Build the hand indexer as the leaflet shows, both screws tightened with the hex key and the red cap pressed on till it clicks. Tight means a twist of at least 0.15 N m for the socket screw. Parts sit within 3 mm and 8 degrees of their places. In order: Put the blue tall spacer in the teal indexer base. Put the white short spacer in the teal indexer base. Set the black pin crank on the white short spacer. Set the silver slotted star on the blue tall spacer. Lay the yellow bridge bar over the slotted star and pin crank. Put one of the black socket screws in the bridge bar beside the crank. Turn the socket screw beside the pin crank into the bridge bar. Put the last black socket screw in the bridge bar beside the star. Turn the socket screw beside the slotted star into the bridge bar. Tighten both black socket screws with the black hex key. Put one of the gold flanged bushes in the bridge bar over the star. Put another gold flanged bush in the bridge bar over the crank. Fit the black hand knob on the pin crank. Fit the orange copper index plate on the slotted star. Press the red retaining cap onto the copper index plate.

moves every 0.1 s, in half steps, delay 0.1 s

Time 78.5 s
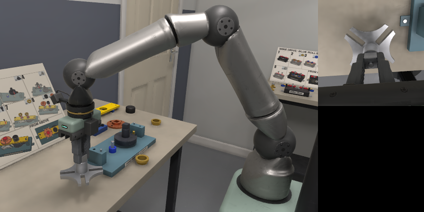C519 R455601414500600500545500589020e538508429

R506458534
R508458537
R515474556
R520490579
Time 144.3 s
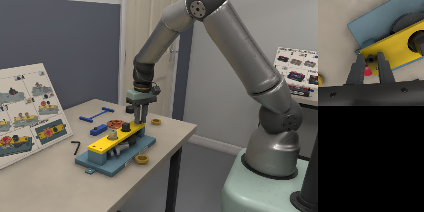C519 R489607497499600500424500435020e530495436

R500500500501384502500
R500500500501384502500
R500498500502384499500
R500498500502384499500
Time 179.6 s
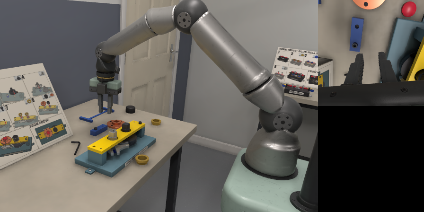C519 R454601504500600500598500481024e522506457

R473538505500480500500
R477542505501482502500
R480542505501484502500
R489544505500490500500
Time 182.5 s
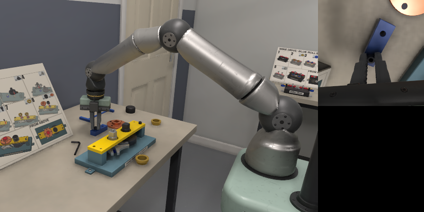C519 R445619505500600500600500504012e514520462

R500474500
R500472500
R500466500
R501460497500498500500
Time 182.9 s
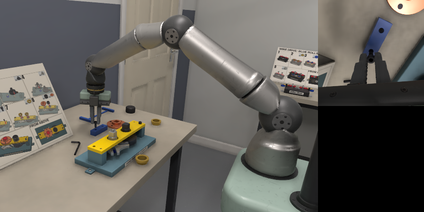C519 R445613505500600500600500504012e515517462

R503462482500488500500
R503468463500478500500
R505472455500474500500
R509472453499474498500
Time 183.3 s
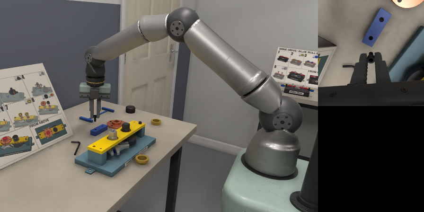C519 R446606501499600500599501513012e518512459

R509472453499474498500
R509472453500474500500
R507472454500472500500
R506472456500472500500
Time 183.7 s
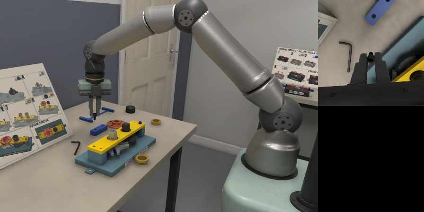C519 R448599489499600500594501535012e522505454

R508484455499474498500
R509494453499474498500
R509500450500472500500
R510498447500472500500
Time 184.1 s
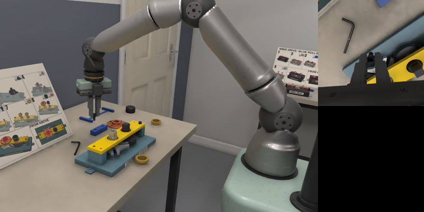C519 R449596480500600500585500552012e526500450

R511498449500472500500
R508498448500472500500
R511498449500472500500
R511498449499472498500
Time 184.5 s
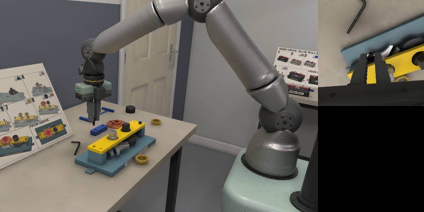C519 R452595467500600500570500571012e529496446

R508498448499472498500
R509500450500472500500
R511498449498472501500
R512500451500474500500
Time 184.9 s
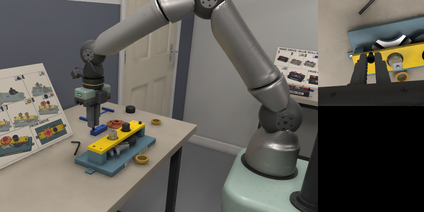C519 R454595456500600500552500585012e532493443

R512510455500484500500
R511518461
R507512477
R502504492
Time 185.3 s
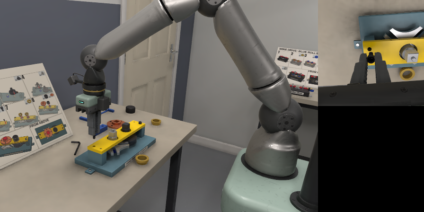C519 R456598446500600499544501590012e533492440

R500500500500500500500
hold
hold
R501504502
R501508502
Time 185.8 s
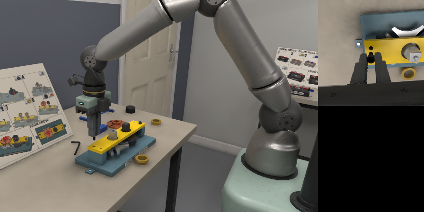C519 R456598446500600500544500590012e533492440

R500512500
R500514500
R500514500
R500514500
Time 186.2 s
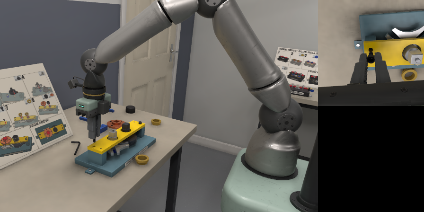C519 R457600446500600500544500590012e532493440

R502512499
R502508499
R500504500
hold
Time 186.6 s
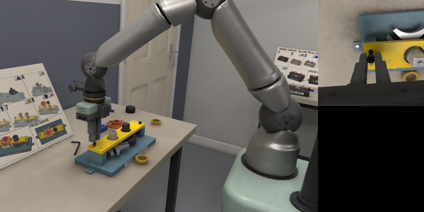C519 R457603446500600500544500590012e531493440

hold
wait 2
R498500501
hold
R500502500
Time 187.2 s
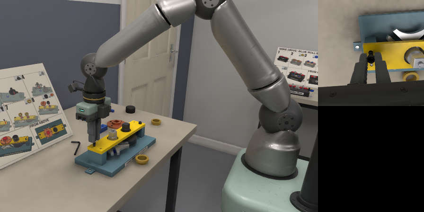C519 R456603446500600500544500590012e531494440

hold
R500502500
R500504500
hold
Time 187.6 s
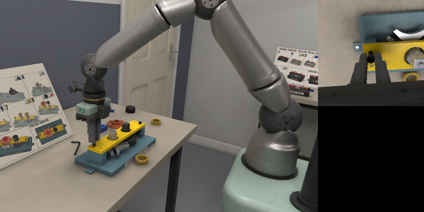C519 R456603446500600500544500590012e531494440

R500502500
R500504500
hold
R500502500
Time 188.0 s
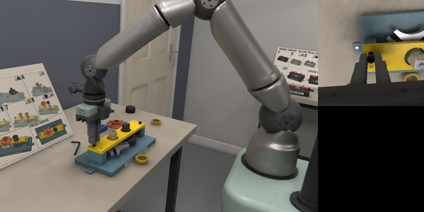C519 R457604446500600500544500590012e531494440

R500502500
hold
R500502500
R500502500
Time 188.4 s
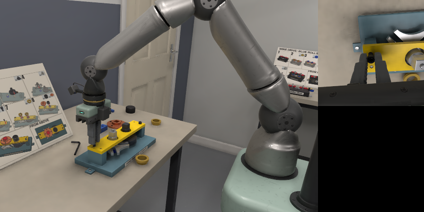C519 R457605446500600500544500590012e530494440

R500504500
hold
R500502500
R500502500
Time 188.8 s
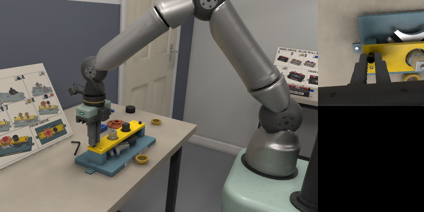C519 R457605446500600500544500590012e530494440

hold
R500502500
R500504500
hold
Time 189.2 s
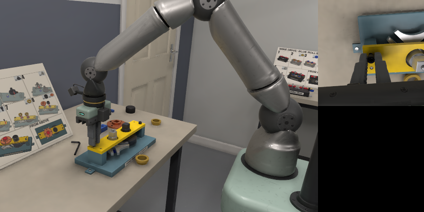C519 R457606446500600500544500590012e530495440

R500502500
R502502499
R502504499
hold
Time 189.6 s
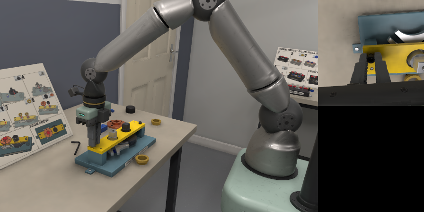C519 R457606446500600499544501590012e530495440

R500500500
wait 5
R500500500500500500508
hold
R502500499
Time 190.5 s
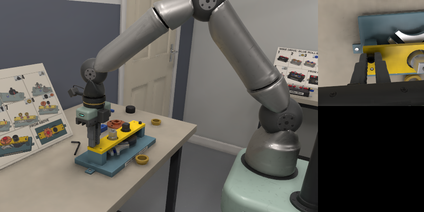C519 R456606446500600500544500590012e530495440

hold
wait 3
R502500499500502500500
R502500499500514500500
R502500499499526498500
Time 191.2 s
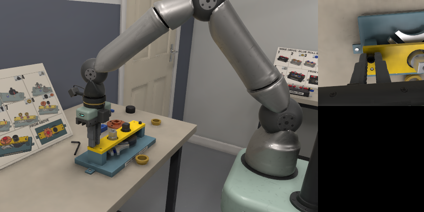C519 R456606446499600500546500589012e530495440

R502500499499530498500
R502500499500530500500
R502500499500530500500
R502500499500530500500
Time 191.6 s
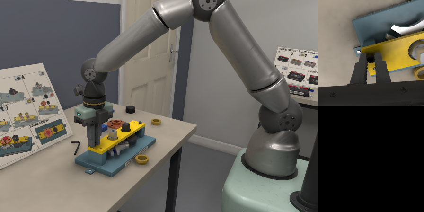C519 R457606446500600500562501578012e530495438

R502500499500530500500
R503500501499530498500
R503500501499530498500
R502500499500530500500
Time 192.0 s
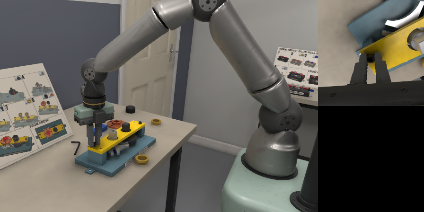C519 R457607446500600499580501560012e529495436

R502500499500530500500
R503500501500530500500
R503500501499530498500
R503500501499530498500
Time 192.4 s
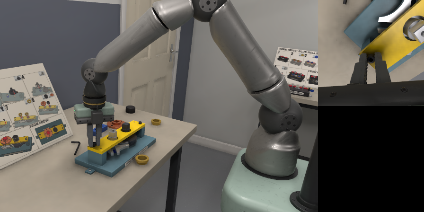C519 R457607446499600500591501542012e529495434

R502500499502530499500
R502500499502530499500
R503500501499530498500
R503500501499528498500
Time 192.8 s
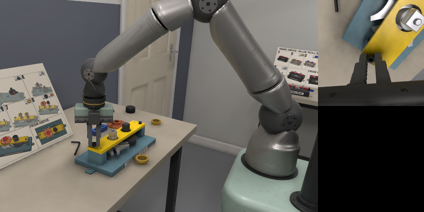C519 R457607446500600500599500517012e529495432

R503500501500516500500
hold
hold
R503500501502508499500
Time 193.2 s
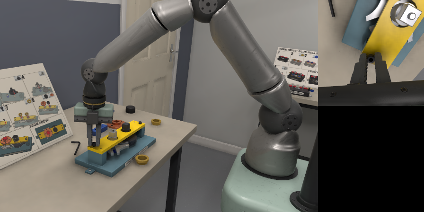C519 R457607446499600499600501507012e529495431

R503500501502534499500
R503500501499560498500
R503500501499572498500
R503500501500574500500
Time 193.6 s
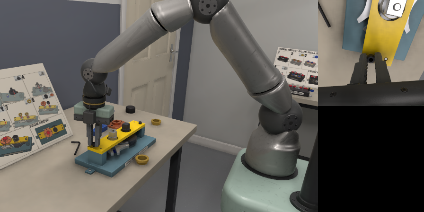C519 R457607446500600499597500476012e529496429

R503500501502574499500
R503500501501574497500
R503500501499574498500
R503500501500574500500
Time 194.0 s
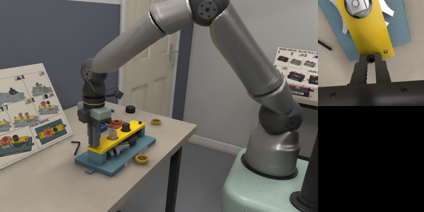C519 R457607446500600500569500427012e528497424

R503500501502574499500
R503500501501574497500
R503500501499574498500
R503500501500574500500
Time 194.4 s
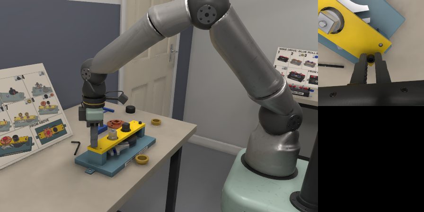C519 R457607446500600500519500402012e527499418

R501500502502574499500
R501500502501556497500
hold
R500500500500504500500
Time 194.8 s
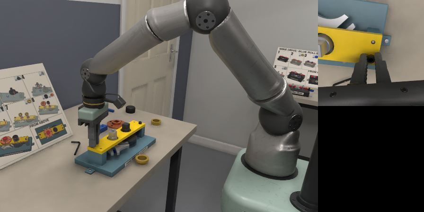C519 R456607445501600500473500404012e526501414

hold
R500500500500500500515
R500500500500500500508
hold
hold
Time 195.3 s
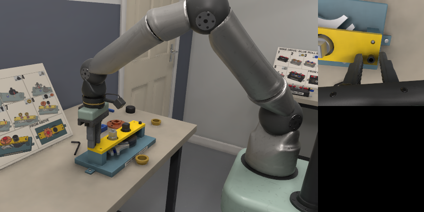C519 R457607445501600500473500404027e526501413

hold
hold
R500500500500488500500
R500500500500446500500
R500500500500404500500
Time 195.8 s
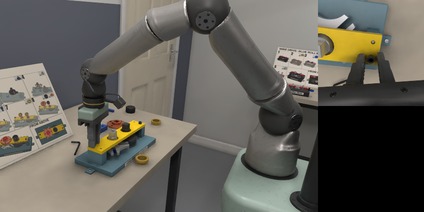C519 R457607445501600500476500403020e526501414

R501500502500386500500
R500500500500384500500
R500498500498384501500
R498500501498384501500
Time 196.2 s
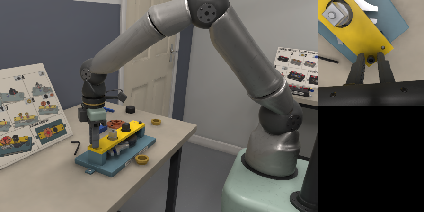C519 R457607446501600500554500416020e527498421

R500500500500384500500
R500500500500384500500
R501500502500384500500
R501500502500384500500
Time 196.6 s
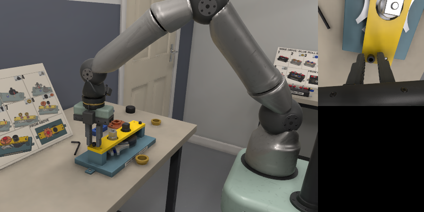C519 R457607446500600500598500479020e528496429

R500500500498384501500
R500500500498384501500
R500500500500384500500
R501500497500396500500
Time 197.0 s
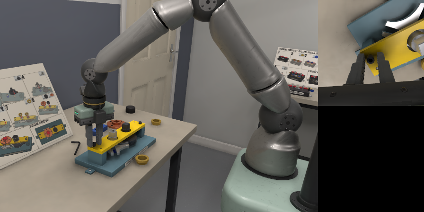C519 R457607446499600500570501572020e529495438

R499500498500440500500
R500500500500482500500
R500500500500498500500
R501500502
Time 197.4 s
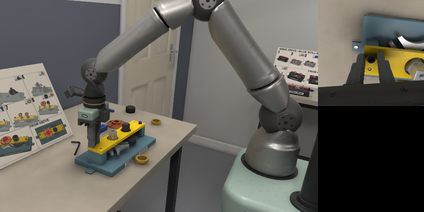C519 R456607446499600500527501596020e530495442

hold
hold
R500500500500500500497
R500500500500500500496
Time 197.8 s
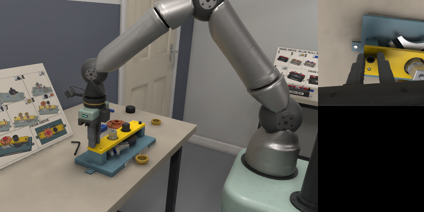C519 R456607446499600500527501596020e530495442

R500500500500500500497
hold
R500500500500500500497
hold
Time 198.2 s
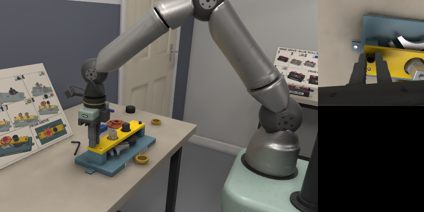C519 R456607446499600500527501596012e530495442

hold
R500500500500500500497
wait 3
R500500500500508500500
R500500500500536500500
R500500500500564500500
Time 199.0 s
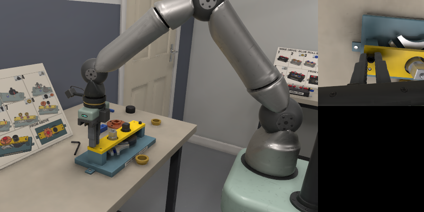C519 R456607446499600500533501594012e530495442

R500500500500576500500
R500500500500578500500
R500500500499578498500
R500500500499576498500
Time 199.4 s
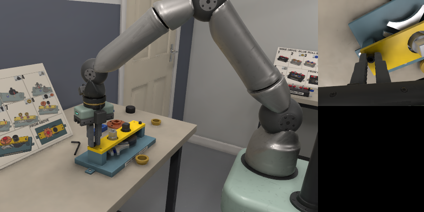C519 R457607446499600500579501561012e530495437

R500500500502576499500
R500500500502578499500
R500500500500576500500
R500500500500576500500
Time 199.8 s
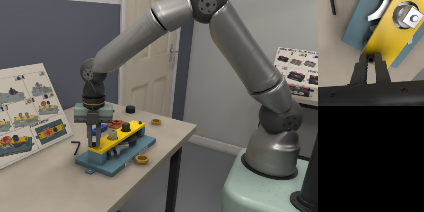C519 R457607446500600500600500505012e529496431

R500500500500576500500
R500500500500576500500
R500500500500578500500
R500500500502578499500
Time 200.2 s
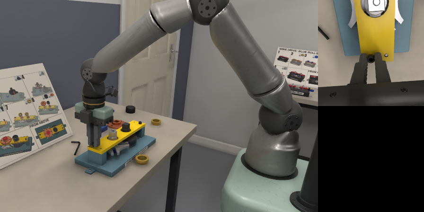C519 R457607446500600500589500455012e528497426

R500500500502576499500
R500500500500576500500
R500500500500576500500
R500500500500578500500
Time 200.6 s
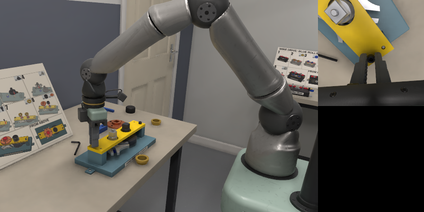C519 R457607446500600500542500409012e527498421

R501500502500578500500
R501500502500576500500
R500500500502568499500
R500500500502540499500
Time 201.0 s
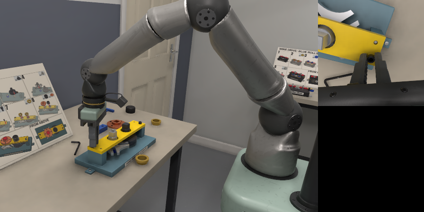C519 R456607445500600499484499401012e527500416

R500500500500512500500
hold
hold
R500500500500500500509
hold
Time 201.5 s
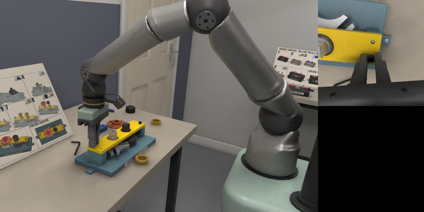C519 R456607445500600500473500404012e526501414

hold
hold
hold
R500500500500488500500
R500500500500446500500
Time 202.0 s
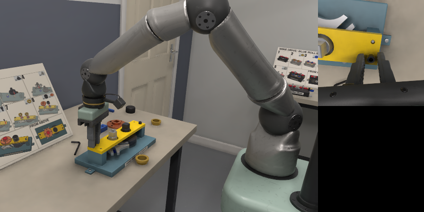C519 R456607445500600500474500403021e526501414

R500500500500404500500
R501500502500386500500
R500500500500384500500
R500500500498384501500
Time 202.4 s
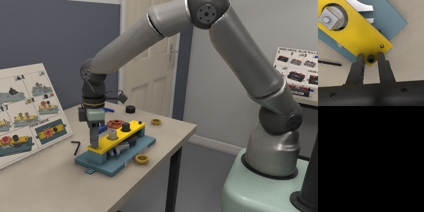C519 R457607446501600500534500406021e527499419

R500500500498384501500
R501498502500386500500
R500500500500384500500
R500500500500384500500
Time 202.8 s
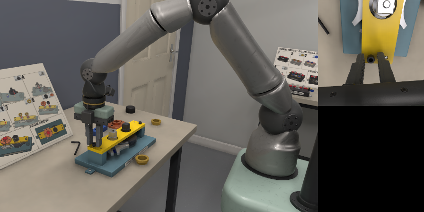C519 R457607446500600500598500479021e528496428

R500500500500386500500
R500500500498384501500
R500500500498384501500
R500500500500384500500
